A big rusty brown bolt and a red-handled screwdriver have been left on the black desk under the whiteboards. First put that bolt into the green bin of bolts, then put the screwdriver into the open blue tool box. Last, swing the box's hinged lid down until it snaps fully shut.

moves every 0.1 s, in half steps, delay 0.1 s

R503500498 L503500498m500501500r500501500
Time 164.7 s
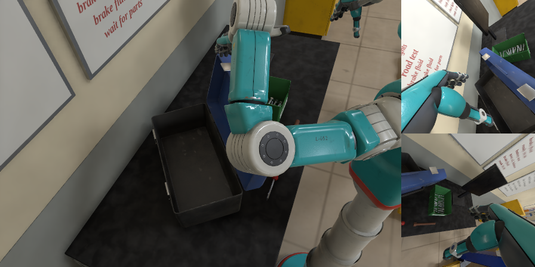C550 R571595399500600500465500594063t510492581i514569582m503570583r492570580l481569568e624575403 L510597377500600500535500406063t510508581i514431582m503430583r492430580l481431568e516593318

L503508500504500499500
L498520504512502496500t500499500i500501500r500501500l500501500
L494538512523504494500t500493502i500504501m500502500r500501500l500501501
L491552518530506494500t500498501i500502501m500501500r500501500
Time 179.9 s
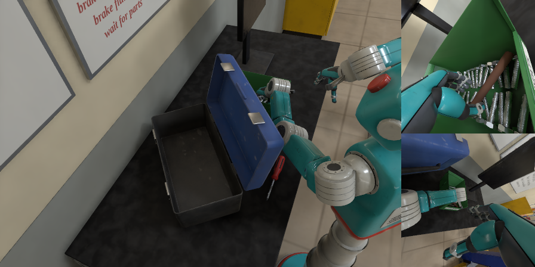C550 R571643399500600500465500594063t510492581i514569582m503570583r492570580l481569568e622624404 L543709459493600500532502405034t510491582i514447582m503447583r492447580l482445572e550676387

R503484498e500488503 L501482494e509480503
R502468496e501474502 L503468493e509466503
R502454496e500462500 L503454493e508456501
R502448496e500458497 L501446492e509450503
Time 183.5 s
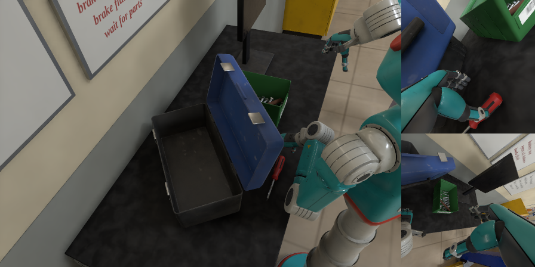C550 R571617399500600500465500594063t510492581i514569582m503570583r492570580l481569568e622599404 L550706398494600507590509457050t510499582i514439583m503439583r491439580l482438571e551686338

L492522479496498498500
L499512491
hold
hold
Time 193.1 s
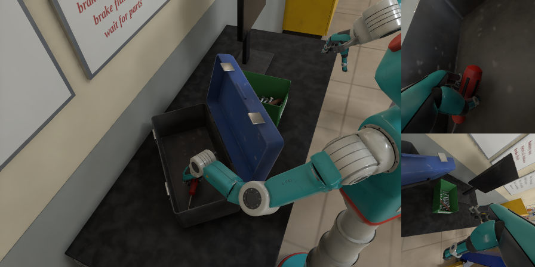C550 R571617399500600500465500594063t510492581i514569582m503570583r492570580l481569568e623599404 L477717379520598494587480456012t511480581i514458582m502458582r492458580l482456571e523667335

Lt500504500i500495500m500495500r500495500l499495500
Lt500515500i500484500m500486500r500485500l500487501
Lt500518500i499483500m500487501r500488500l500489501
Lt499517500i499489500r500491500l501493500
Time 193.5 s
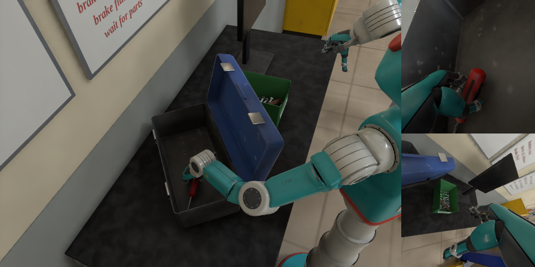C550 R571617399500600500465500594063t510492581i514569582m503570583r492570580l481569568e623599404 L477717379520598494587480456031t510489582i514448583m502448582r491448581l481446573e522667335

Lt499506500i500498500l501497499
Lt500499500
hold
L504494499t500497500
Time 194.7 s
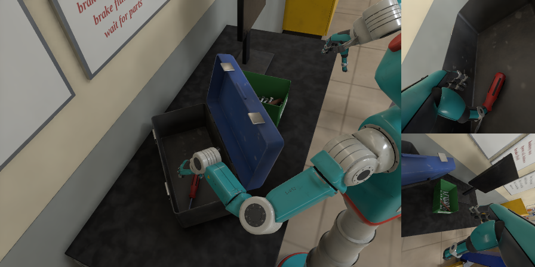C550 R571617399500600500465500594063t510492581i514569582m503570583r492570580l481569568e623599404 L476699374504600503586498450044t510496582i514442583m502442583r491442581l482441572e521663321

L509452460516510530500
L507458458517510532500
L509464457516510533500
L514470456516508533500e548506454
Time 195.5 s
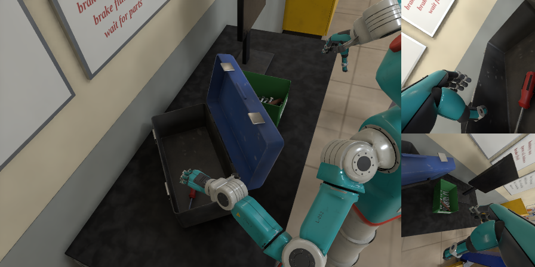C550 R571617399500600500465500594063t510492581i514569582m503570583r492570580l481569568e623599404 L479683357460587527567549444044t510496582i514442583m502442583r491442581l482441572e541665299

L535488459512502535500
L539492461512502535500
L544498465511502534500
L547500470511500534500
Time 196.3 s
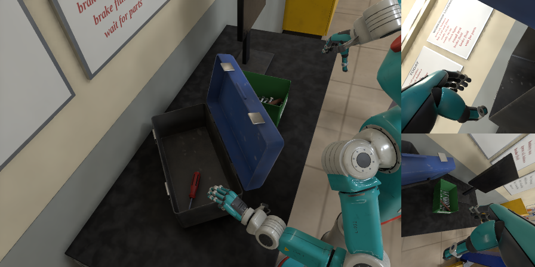C550 R571617399500600500465500594063t510492581i514569582m503570583r492570580l481569568e623599404 L496681343423550540530584454044t510496582i514442583m502442583r491442581l482441572e571668294

L562512491511500536500e541502513
L564512494511500536500e527496508
L568514496510498535500e521496505
L572512501508500536500e515498504
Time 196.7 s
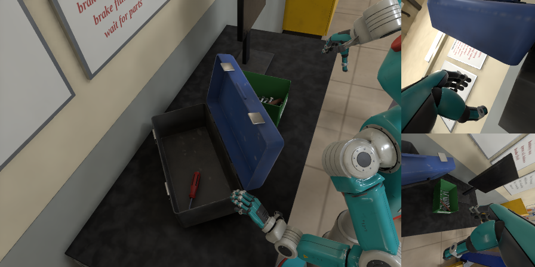C550 R571617399500600500465500594063t510492581i514569582m503570583r492570580l481569568e622599404 L509684342413524543506592461044t510496582i514442583m502442583r491442581l482441572e580668297

L575510506508500536500e509500503
L581506514508502536500e503500500
L585500521506502537500e497502500
L588494531505502538500e494504502
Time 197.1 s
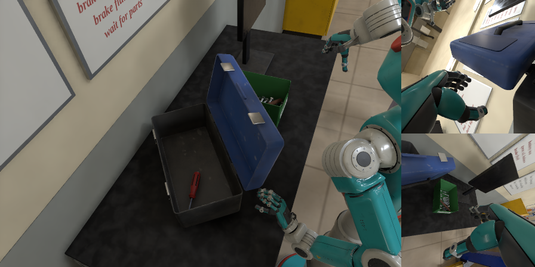C550 R571617399500600500465500594063t510492581i514569582m503570583r492570580l481569568e622599404 L526685344410498543482592466044t510496582i514442583m502442583r491442581l482441572e583667298

L587488544505502538500e489510505
L570480558508500536500e480522514
L548476572511496534500e470534523
L516476586516490523500e459550543
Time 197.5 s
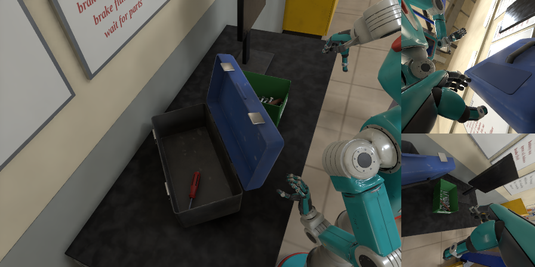C550 R571617399500600500465500594063t510492581i514569582m503570583r492570580l481569568e622599404 L542681354413472541458586470044t510496582i514442583m502442583r491442581l482441572e581670299

L491478599519486513500e453560565
L481484606521486502500e452560585
L481488609521486495500e457550599
L485492608520488491500e463538611
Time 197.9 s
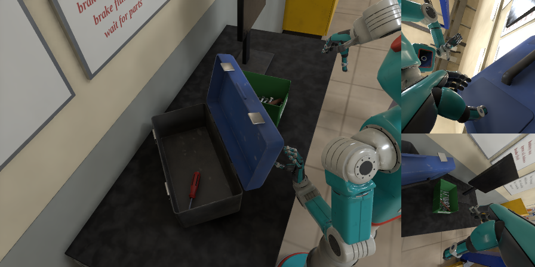C550 R571617399500600500465500594063t510492581i514569582m503570583r492570580l481569568e622599404 L540677376412461527455586478044t510496582i514442583m502442583r491442581l482441572e572682313

L487492604520488486500e466524619
L488492594519490485500e472510614
L488492581515492487500
L490492556511494492500
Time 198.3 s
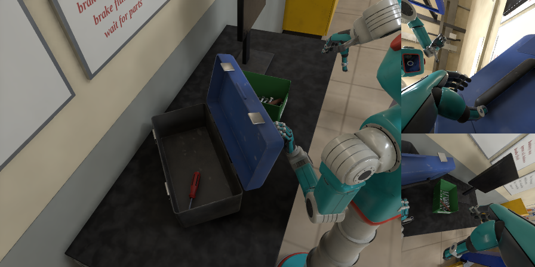C550 R571617400500600500465500594063t510492581i514569582m503570583r492570580l481569568e622599404 L536676397407466514465593487044t510496582i514442583m502442583r491442581l482441572e565687337

L492494530507496495500
L495496511
hold
hold
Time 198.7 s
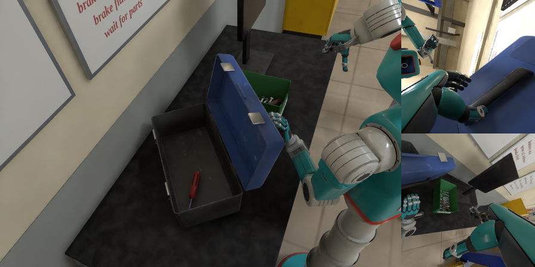C550 R571617399500600500465500594063t510492581i514569582m503570583r492570580l481569568e622598404 L535675404406469510468594490044t510496582i514442583m502442583r491442581l482441572e565686348

hold
hold
hold
L489494495i500501500
L475490493t500497500r500501500l500501500e479502498
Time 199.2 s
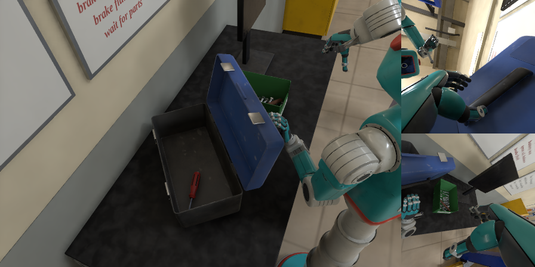C550 R571617399500600500465500594063t510492581i514569582m503570583r492570580l481569568e622599404 L534675404406469510468594490044t510496582i514442583m502442583r491442581l482441572e565686348

L464488494t500499500i500502500m500501500
L457486494t500496500i500505500m500505500r500504500l500504500e461498496
L463486492t501491500m500503500r500504500
L477488494t500497500m500504500e472496498
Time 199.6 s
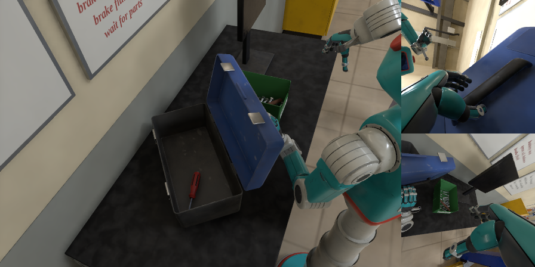C550 R571617399500600500465500594063t510492581i514569582m503570583r492570580l481569568e622599404 L526673403406469510468594490038t510493582i514446583m502445583r491444581l482444572e559686346

L491494497t501489499i499506500m500503500
Lt500502500i499500500m500501500
Li500499500
Lt499502501i500505500m500505500r500506500l500506500
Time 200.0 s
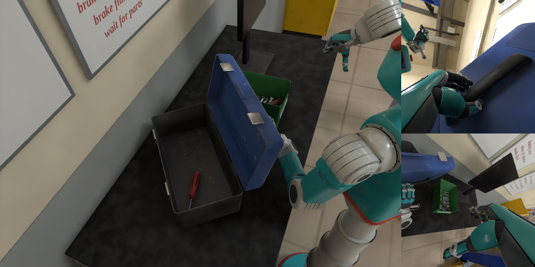C550 R571617399500600500465500594063t510492581i514569582m503570583r492570580l481569568e622599404 L524672402406468510468594490029t510487582i513449583m502447583r492447580l482445572e555686345

Lt500501500i500505500r500510500
Li500505500m500505500r500505500l500506500
Li500505500m500505500r500505500l500505500
Lt500495500i500502500m500501500r500505500l500504500
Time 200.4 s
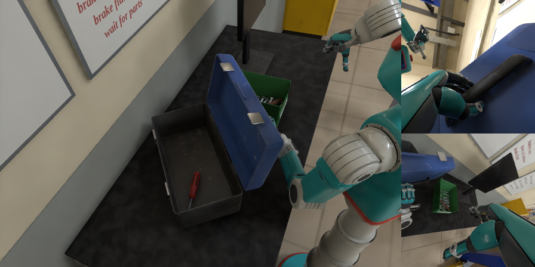C550 R571617400500600500465500594063t510492581i514569582m503570583r492570580l481569568e623599404 L524672403406468510467594490026t510489582i514454583m502453583r492452580l482452572e555686346

Lt501482496i500508497m501504498l500503500
Lt503471490i500513495m501507497
Lt503470486i500515494m500509497r500506500l500504500
L499498496502502499500i499515494r500508499l500504500
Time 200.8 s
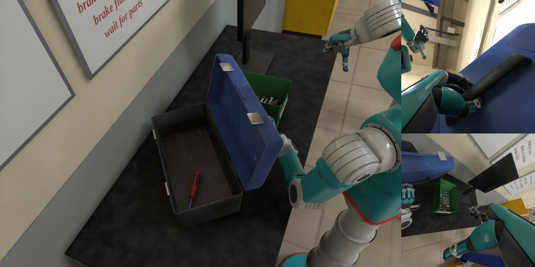C550 R571617399500600500465500594063t510492581i514569582m503570583r492570580l481569568e622599404 L524672402406468510467594490016t510483581i514457582m503457581r492454581l482455572e555686345

Li499517494r500509499l500504500
Li499517493m501506498r500510499l500502500
Lt504473487r500507499
L499498496500500497500t504472486i497517492r499503500l501502499
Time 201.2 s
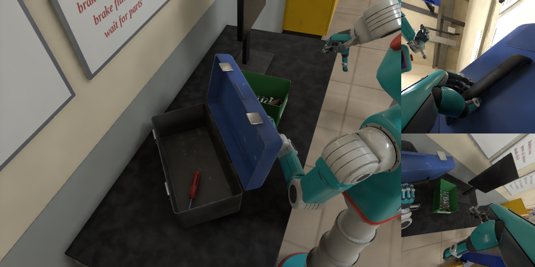C550 R571617399500600500465500594063t510492581i514569582m503570583r492570580l481569568e622599404 L524672402406468510467594491015t510483582i516458582m503459582r492458580l482457572e555686345

L492492496503500491500
L485484493506500484500e488498496
L479478490507502475500e481498494
L473476489510502469500e485498493
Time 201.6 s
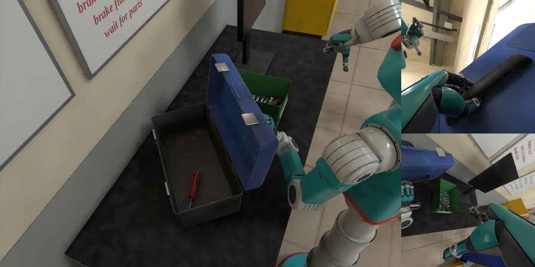C550 R571617400500600500465500594063t510492581i514569582m503570583r492570580l481569568e623599404 L522670402403476509475597493014t510483582i514458582m503459582r492459580l482457572e555686345

L470476489511500463500
L468478488511500463500e494498499
L466480487511500463500e487496499
L466482487511500463500
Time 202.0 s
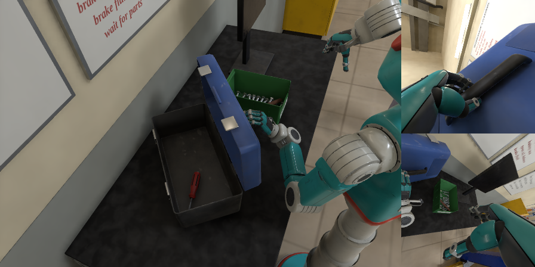C550 R571617399500600500465500594063t510492581i514569582m503570583r492570580l481569568e622599404 L515665400400500508500600500014t510482581i514457582m503459582r492458580l482457572e553685343

L464484486511500463500
L464486486511500463500
L464490486511500463500e489496508
L464492486511500463500e477494509
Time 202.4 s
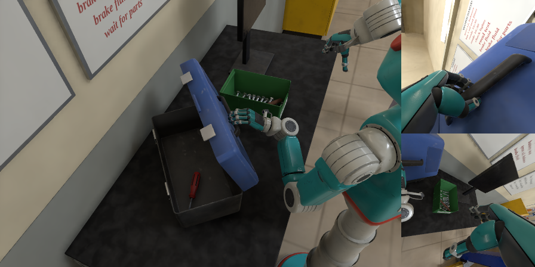C550 R571617399500600500465500594063t510492581i514569582m503570583r492570580l481569568e622599404 L507663398404526509527596508014t510482581i514457582m503459582r492458580l482457572e552685344

L461496486511500463500t505473486i499519492m500507496r500502501l501502500
L461498486513500462500
L464502486513500462500
L465504485511500463500
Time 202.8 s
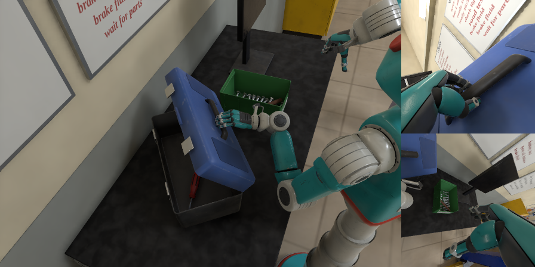C550 R570617399500600500465500594063t510492581i514569582m503570583r492570580l481569568e622599404 L498663395414550512552584515014t510482581i511457582m503458582r492459581l482456572e549684345

L468506486511500463500
L468508486511500463500
L468512486511500463500t505474488
L468514486513500462500r500503499
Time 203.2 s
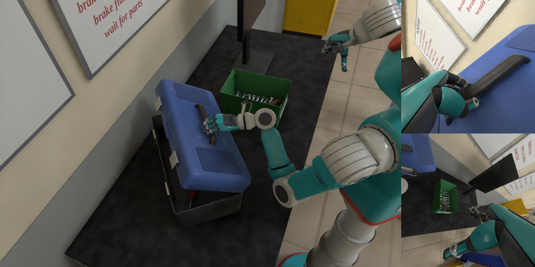C550 R570617399500600500465500594063t510492581i514569582m503570583r492570580l481569568e623599404 L490665393431570517572567520014t510481581i511456582m503458582r492459581l482456572e547683349

L469516487513498462500
L471518486511498463500
L474520487512500465500
L475522488510500466500
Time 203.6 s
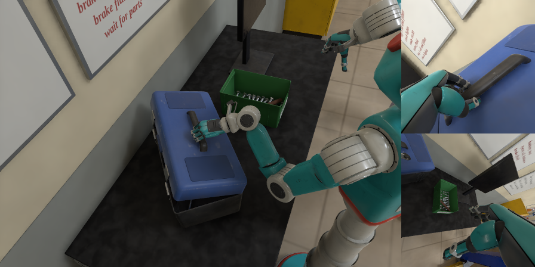C550 R570617399500600500465500594063t510492581i514569582m503570583r492570580l481569568e623599404 L483670391452584523587543524014t510482581i511457582m503458582r492460580l482456572e543680352

L480520489508498470500t505474487r500501500l500503499
L486518490508498473500
L490514492507498478500e494488519
L493512493505498482500
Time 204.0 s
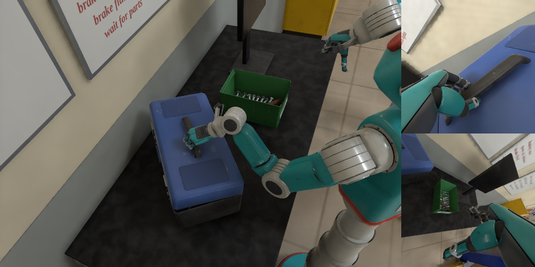C550 R570617399500600500465500594063t510492581i514569582m503570583r492570580l481569568e623599404 L478675389470591529594522526014t510481581i511457582m503459582r492460580l481457572e540678354

L495508493504498485500e497488519
L498508494504498488500
L499504496501498492500
L502502496501498494500i502520491r500500501l500502500
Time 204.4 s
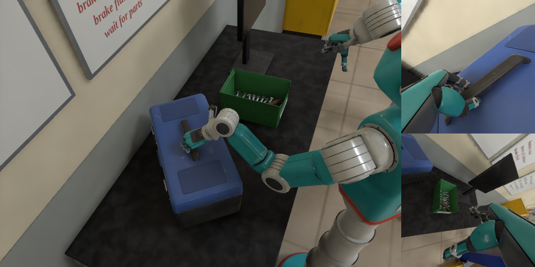C550 R571617399500600500465500594063t510492581i514569582m503570583r492570580l481569568e623599404 L476677389479593531595513527014t510482581i511457582m503459581r492460579l481457572e540677357

L502502496
L502502496500500497500i501519491r499499501
Li498518492l500503500
hold
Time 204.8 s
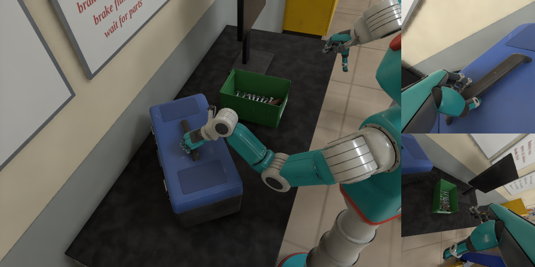C550 R571617399500600500465500594063t510492581i514569582m503570583r492570580l481569568e623598404 L476678389481593531596511527014t511482581i516458583m503460581r492460579l481457572e539676357

Lt502479492i497513495m500505498r499498501l500502500
L502498499t500492498i496505498m500501499r500499501l501500500e505496514
L503496500t500501500i498499500m500498500l500498500
L503492498t500502500i500497500m500496500r500496500l500497500
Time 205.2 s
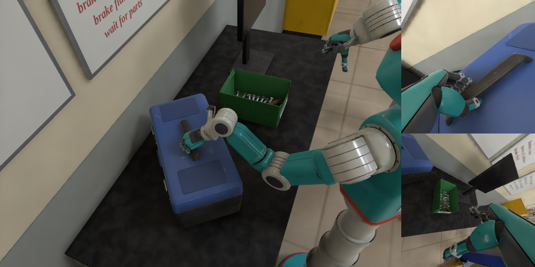C550 R571617399500600500465500594063t510492581i514569582m503570583r492570580l481569568e623599404 L476678389481593531596510527015t510483582i516457583m503459581r492461579l481458572e539676358

L503488498t501504500i501495500m500495500r500494500l500495500
L505480497t500512500i499486500m500485501r500487501l499486500
L509468491t500506500i498494500m500492501r500492501l500492500
L517450486t500508500i498491500m500490501r500489501l501491500e499484527
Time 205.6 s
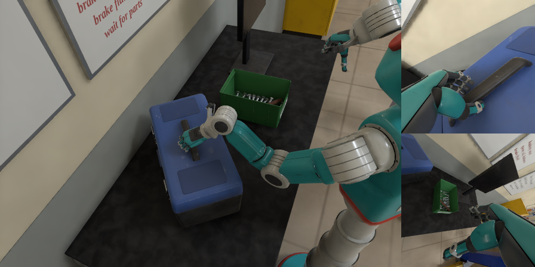C550 R570617399500600500465500594063t510492581i514569582m503570583r492570580l481569568e623599404 L476675388481593531596510527033t510492582i516448583m503449582r492451580l480448573e539675359

L525434480t500503500i499496500l501495499
L541430474t500505500i499493500m500493500r500491500l501493499
L552436469l501496498
L554448472t500504500i499495500m500495500r500494500l500495498
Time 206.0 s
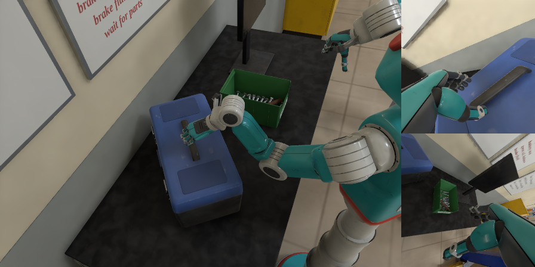C550 R571617399500600500465500594063t510492581i514569582m503570583r492570580l481569568e623599404 L482661384481593531596510527046t510497582i514441583m503441583r492441581l482441572e538672364

L547458477t500504500m500496500l500495498
L533470484e500490514
L522482490
L514490495
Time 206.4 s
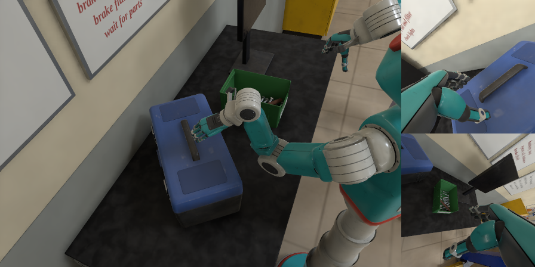C550 R571617399500600500465500594063t510492581i514569582m503570583r492570580l481569568e623599404 L490654380481593532596510527055t510502582i514437583m503437583r492437581l482437570e538670366

hold
hold
hold
hold
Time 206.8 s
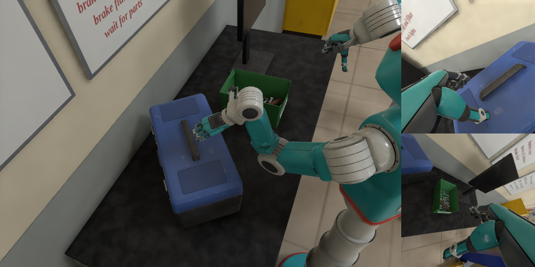C550 R571617399500600500465500594063t510492581i514569582m503570583r492570580l481569568e623599404 L491653380481593531596510527055t510502582i513437583m503437583r492437581l482437570e538669366

hold
hold
hold
hold
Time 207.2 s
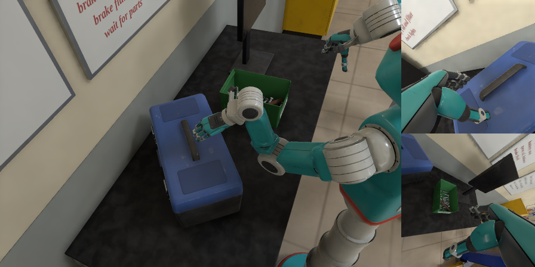C550 R571617399500600500465500594063t510492581i514569582m503570583r492570580l481569568e623599404 L491653380481593531596510527055t510502582i514437583m503437583r492437581l482437570e538669366

hold
hold
hold
hold
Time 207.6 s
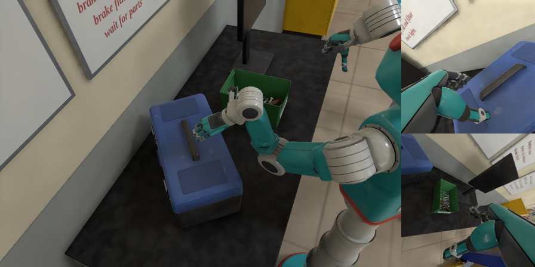C550 R571617399500600500465500594063t510492581i514569582m503570583r492570580l481569568e623599404 L491653380481593531596510527055t510502582i513437583m503437583r492437581l482437570e538669366

done
